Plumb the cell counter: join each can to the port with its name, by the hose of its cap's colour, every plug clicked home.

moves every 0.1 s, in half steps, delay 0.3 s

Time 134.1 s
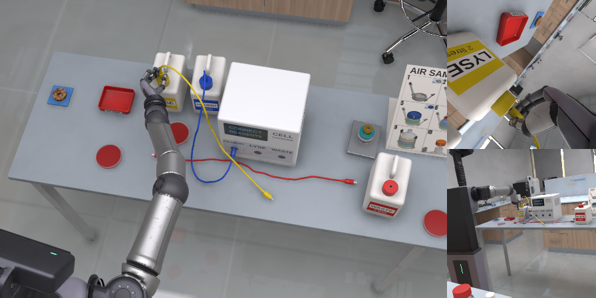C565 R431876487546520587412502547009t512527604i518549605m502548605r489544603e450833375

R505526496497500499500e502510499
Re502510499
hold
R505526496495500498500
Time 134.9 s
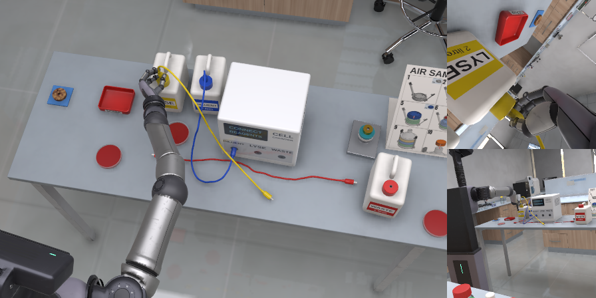C565 R430876488546519587412500547008t510527604i524547605m505547606r490543602e450835375

R503514497t505529488i493487494m499490495r500497499
R503508497t505527489i493488495m499490496
R503500497t505525491r501498499
Rt505518494i497491496m501495497r500502499
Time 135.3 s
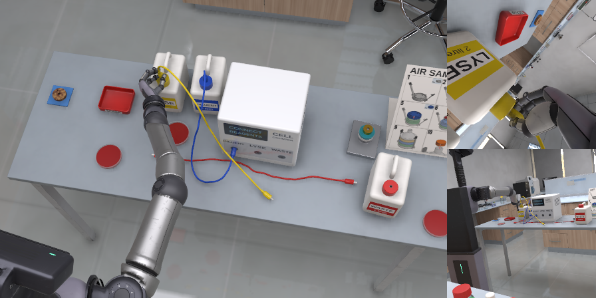C565 R430876488546519587412501547008t510527604i524547605m505547606r490543602e450835375

Rt504503499i499502499m500504499r500508500
R499498498t503493500i500508499m500506498r499512501
Rt503492500i500509500m500510499r500514500
Rt502491500i499508500m501510499r500508500
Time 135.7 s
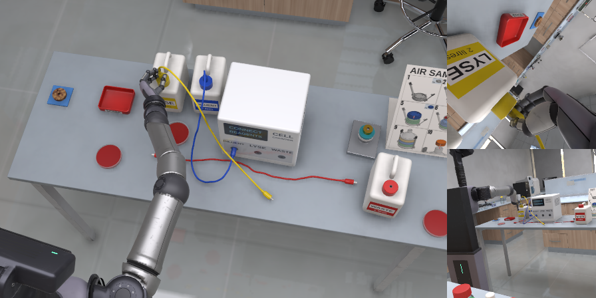C565 R431877487546521586412502547009t510527604i519550606m503548606r490544602e450833375

Rt501496500i499504500m501507500r501505500
Rt500499500i499501500m500502500r500502500
Ri500499500
R499496498
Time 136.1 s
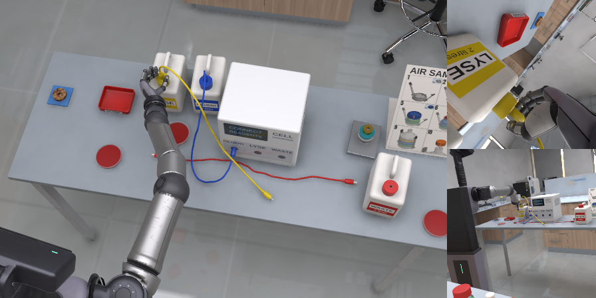C565 R431877487546521586412502547027t513520604i518559605m503559605r489558602e450833375

R499494498
hold
R499492498
hold
hold
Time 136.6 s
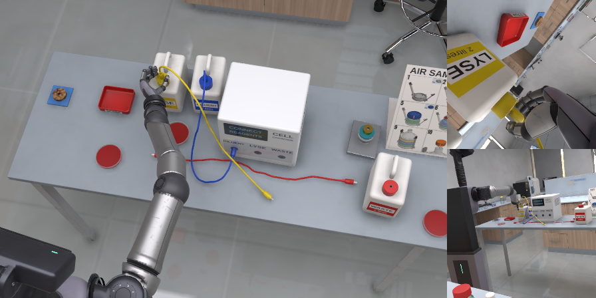C565 R431876488546520586412502547027t513519604i518559605m503559605r489559602e450833375

hold
R499494494
R502492490
R502492490
hold
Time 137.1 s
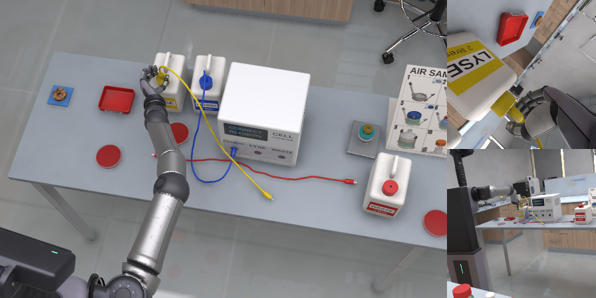C565 R431876488546521586412502547027t513519604i518559605m503559605r489559602e450832375

hold
hold
Rt500504500i500497500m500497500r500496500
Ri500496500m500496500r500495500
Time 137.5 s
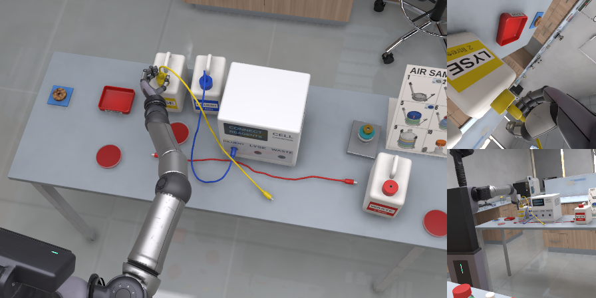C565 R432875487546520586412502547027t513519604i518559605m503559605r489559602e452831374

Rt500504500i500496500m500496500r500495500
Rt500504500i500496500m500496500r500495500
Ri500495500m500496500r500495500
Rt500503500i500501500m500496500r500495500
Rt500503500i500501500m500496500r500495500
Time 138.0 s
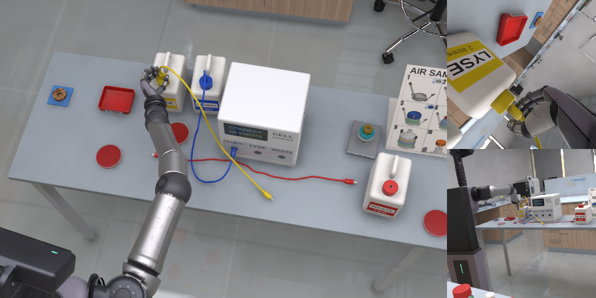C565 R432875487546520586412502547019t513523604i518555605m503555605r489555602e452831374

Rt500504500m500495500r500495500
Rm501500500r500495500
Rr500495500
Rt500508498i500494499m501496499r501500500
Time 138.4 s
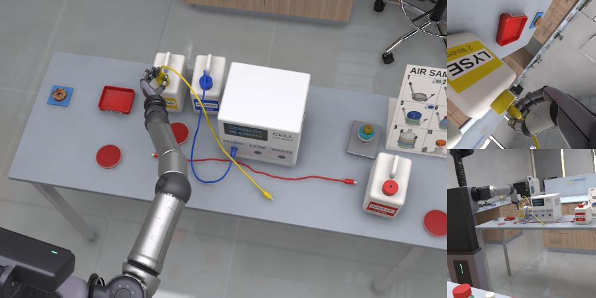C565 R432875487546520586412502547014t513527604i518555605m503552605r489549602e452831374

Rt501515494i500490497m500493497r500501500
Rt501512496i500492498m500494498
Rt501514495i499492498m500494498r500499500
Rt501515495i499491498m500494498
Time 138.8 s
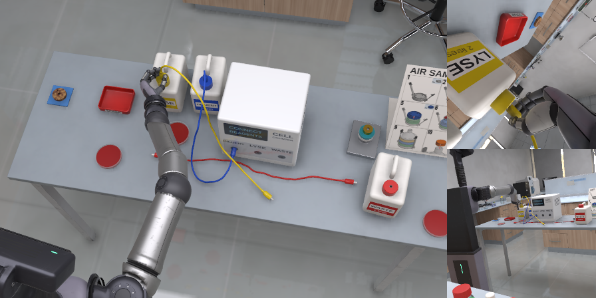C565 R432875487546520586412502547011t513528605i518554605m504552606r489546603e452831374

Ri499491497
hold
Ri500491497m501493498
hold
hold
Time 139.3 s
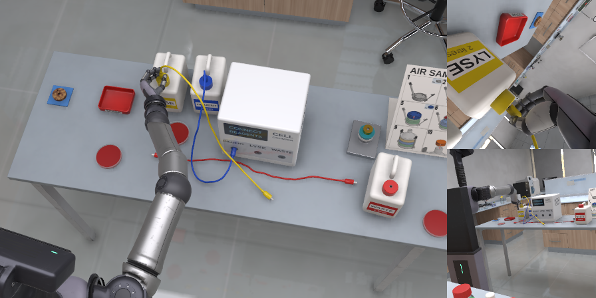C565 R432875487546520586412502547010t513529604i517553605m503551606r489546603e452831374

R497502499
R497506499
R497512499t501517494i499490497m500493497
R499514498t502519492i499489496m500492496
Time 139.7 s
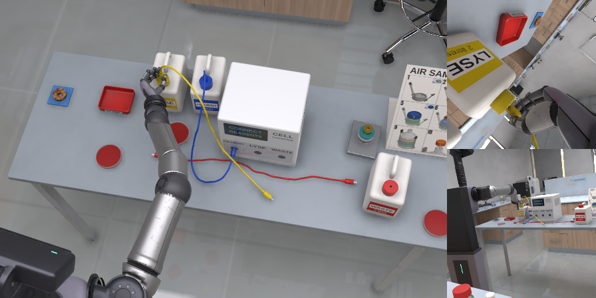C565 R432875487546520586412502547010t513529604i518553605m504550606r489546603e452831374

R499516498t502521491i499488496
R498516501t503522490i500487495m501491496r500498499
R500518500t503522491
R499518498
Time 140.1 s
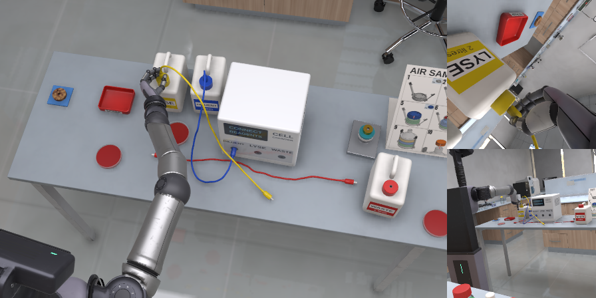C565 R432876487546520586412502547009t512529604i517552605m503551606r489546603e451832374

hold
R498516496
hold
R499516498
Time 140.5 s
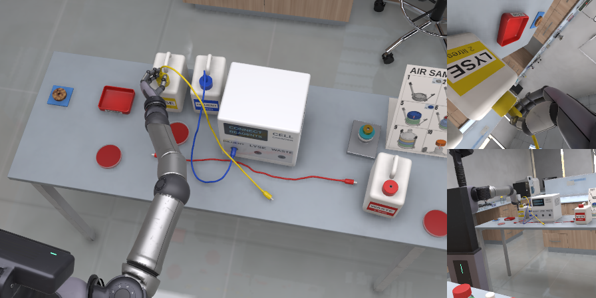C565 R432876487546519586412502547009t512530604i518552605m503551606r489546603e451833375

hold
hold
hold
hold
R499508498
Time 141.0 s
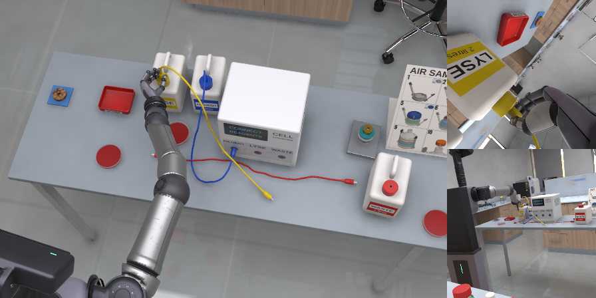C565 R431876487546519586412502547009t512530604i518552605m503551606r489546603e451833375

R499500498
R499496498
R498494496
R498494496
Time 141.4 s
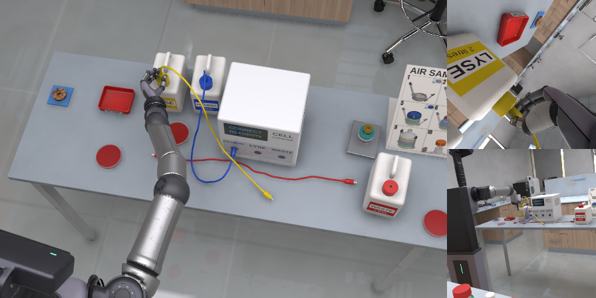C565 R431876487546519586412502547009t512530604i518552605m503551606r489546603e451833375

Rr500499499
Rt501514494i499492497m500496497r500502500
Rt500500499i499501499m500504499r500509500
Rt500490500i500507500m500507499r500513500
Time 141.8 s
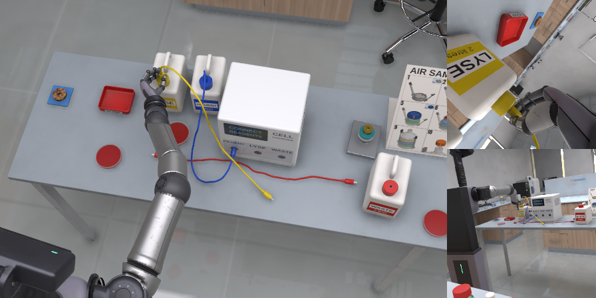C565 R431876487546520586412502547009t513530604i519552605m503551606r489546603e451831374

Rt499487501i499508500m500509500
Rt499487500i499507500m500508500r500508499
Rt500494500i499503500m500504500
Rt500499500m500501500
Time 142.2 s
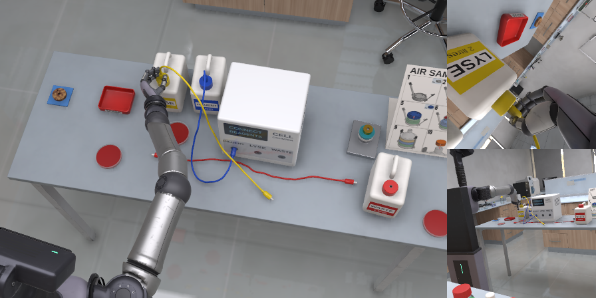C565 R432876487546521586412502547014t513528604i518555605m503554605r489554603e451831374

R496498495
R488496481
R479492461e526474489
R468484440e534454483
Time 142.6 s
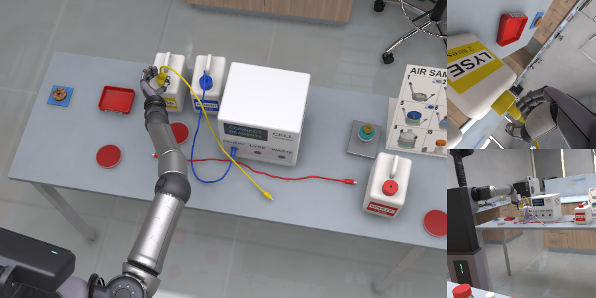C565 R432876487546520586412502547031t512517604i517561605m503561605r489561602e451831374

R460476428
R464476435
R472484449
R483492470
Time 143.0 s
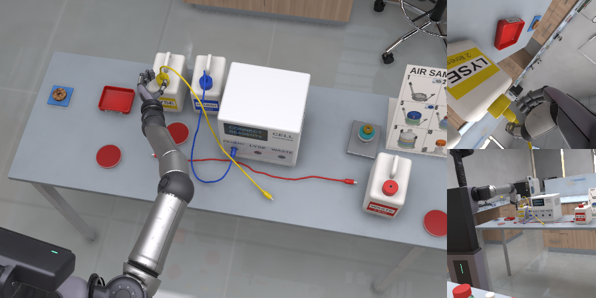C565 R429875482546520586412502547030t513518604i517561605m503561605r489561602e455827373

hold
hold
hold
R495500493498506505500
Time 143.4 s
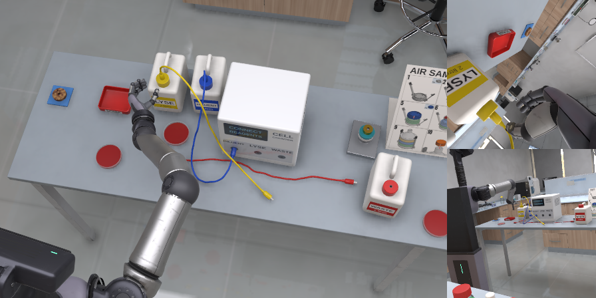C565 R424872472546520586412502547030t513518604i517561605m503561605r489561602e458820371

R493500490494510511500
R490500482490518522500
R491502478488524527500
R486502473486528532500
